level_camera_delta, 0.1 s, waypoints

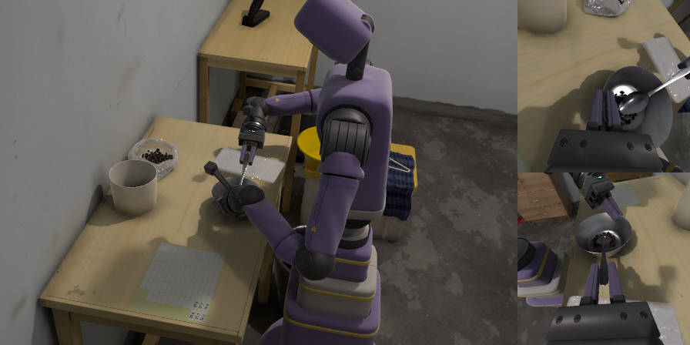R 26 902 1305, -17 40 -90, -98 0 18, 13. L -42 927 1149, -43 61 67, 74 -19 65, 5. Camera 951, 4 59 81, 100 -7 0

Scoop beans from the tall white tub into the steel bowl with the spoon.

R500500500502500499497 L499500500500500501499
